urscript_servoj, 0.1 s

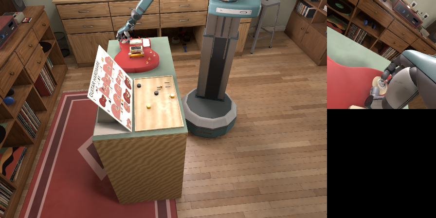R joints 82 79 60 3 7, 178 -706 902, 7 0 -100, 4 -100 1, 13, tips 23 25 107, 18 65 106, 6 43 72. Torso joints 844. Base. Camera 1562 -27 1728, -67 -19 -72, -24 97 -2
servoj([1.4326, 1.3836, 1.0550, 0.0464, 0.1174])
rq_move(219)
set_thumb([0.023, 0.025, 0.107])
set_index([0.018, 0.065, 0.106])
set_middle([0.006, 0.043, 0.072])
set_torso([0.844])
set_base([0.000, 0.000, 0.0000])

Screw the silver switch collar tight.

servoj([1.4222, 1.3874, 1.0361, 0.0623, -0.1615])
rq_move(215)
set_thumb([0.016, 0.026, 0.106])
set_index([0.017, 0.069, 0.108])
set_middle([0.006, 0.043, 0.074])
set_base([0.000, 0.000, -0.0014])
